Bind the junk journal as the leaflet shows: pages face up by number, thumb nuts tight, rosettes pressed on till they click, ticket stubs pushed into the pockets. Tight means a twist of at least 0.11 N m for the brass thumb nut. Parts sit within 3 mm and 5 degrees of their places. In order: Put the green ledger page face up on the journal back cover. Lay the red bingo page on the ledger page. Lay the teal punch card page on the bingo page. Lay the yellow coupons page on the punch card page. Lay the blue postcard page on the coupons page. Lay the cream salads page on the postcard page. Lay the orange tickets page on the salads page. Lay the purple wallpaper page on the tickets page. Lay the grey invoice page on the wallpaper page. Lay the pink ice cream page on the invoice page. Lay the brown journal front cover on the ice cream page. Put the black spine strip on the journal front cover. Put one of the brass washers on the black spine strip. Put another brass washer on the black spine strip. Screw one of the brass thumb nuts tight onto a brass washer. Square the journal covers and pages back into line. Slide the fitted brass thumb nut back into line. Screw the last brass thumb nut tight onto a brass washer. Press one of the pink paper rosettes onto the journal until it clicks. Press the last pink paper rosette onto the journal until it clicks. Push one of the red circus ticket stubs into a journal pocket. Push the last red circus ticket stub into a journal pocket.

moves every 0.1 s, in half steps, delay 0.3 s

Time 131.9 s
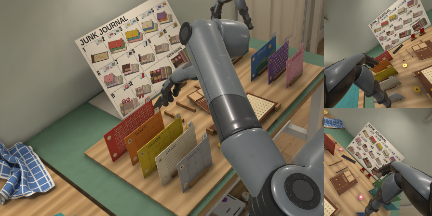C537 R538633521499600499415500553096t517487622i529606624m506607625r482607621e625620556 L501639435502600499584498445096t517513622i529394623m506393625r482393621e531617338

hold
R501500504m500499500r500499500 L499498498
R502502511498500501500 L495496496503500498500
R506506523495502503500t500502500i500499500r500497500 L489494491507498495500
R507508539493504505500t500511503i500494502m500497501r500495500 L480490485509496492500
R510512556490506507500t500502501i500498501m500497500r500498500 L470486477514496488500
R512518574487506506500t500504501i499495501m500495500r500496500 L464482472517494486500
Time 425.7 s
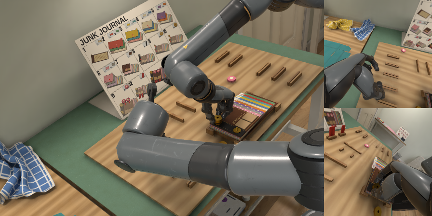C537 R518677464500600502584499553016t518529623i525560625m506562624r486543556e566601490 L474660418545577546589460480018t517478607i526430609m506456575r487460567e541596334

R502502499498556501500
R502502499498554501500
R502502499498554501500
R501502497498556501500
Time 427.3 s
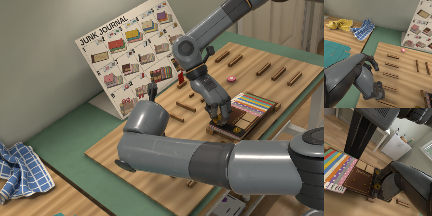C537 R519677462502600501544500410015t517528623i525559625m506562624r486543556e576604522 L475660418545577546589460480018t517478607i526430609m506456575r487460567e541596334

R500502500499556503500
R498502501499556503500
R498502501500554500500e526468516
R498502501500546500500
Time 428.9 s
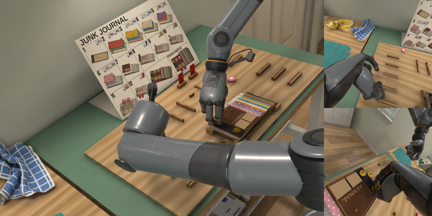C537 R518677462502600499459500409015t516529623i525559625m506562624r486543556e588588530 L475660418545577546589460480018t517478607i526430609m506456575r487460567e541596334

Re496464466
Re497466463
Re496468462
Re494468460
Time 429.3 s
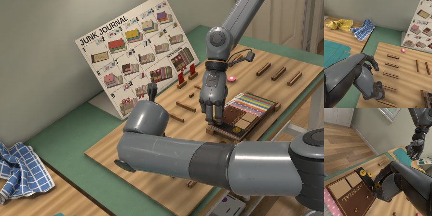C537 R518677462502600499459500409015t517529623i525559625m506562624r486543556e587579523 L475660418545577546589460480018t517478607i526430609m506456575r487460567e541596334

Re495470457
Re496470452
Re494472446
R500502500500502500500e495474447
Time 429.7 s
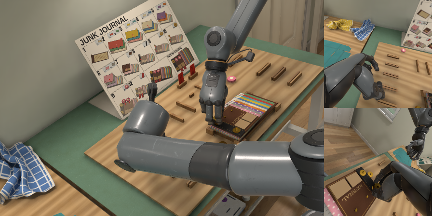C537 R518677462502600499459500409015t517529623i525559625m506562624r486543556e586572515 L475660418545577546589460480018t517478607i526430609m506456575r487460567e541596334

R500502500500508500500
R500502500501516502500
R500502500500526500500
R500502500500536500500
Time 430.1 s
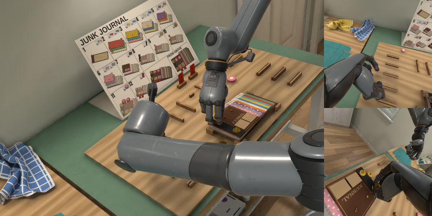C537 R518677462502600499457500410015t517529623i525559625m506562624r486543556e586567506 L475660418545576546589460480018t517478607i526430609m506456575r487460567e541596334

R499502498500546500500
R501502497500552500500
R502502499500554500500
R500502500500556500500
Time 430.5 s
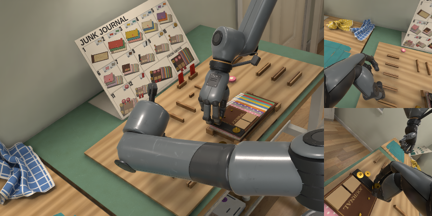C537 R518677462501600499431500427015t518529623i525559625m506562624r486543556e589569514 L475660418545576546589460480018t517478607i526430609m506456575r487460567e541596334

R498502501500556500500
R498500501500556500500e496538522
R498500501500556500500
R498500501501556502500t502518494m500490496
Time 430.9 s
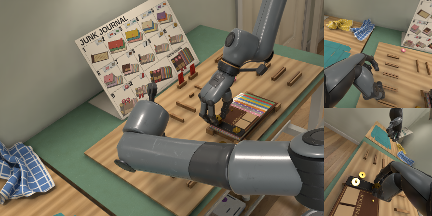C537 R517677462501600499410500456015t518530623i525560625m506563624r486543556e591583531 L475660418545577546589460480018t517478607i526430609m506456575r487460567e541596334

R498500501501558502500e479508483
R499500503498556501500
R501500502500556500500e474498469
R501500502500556500500
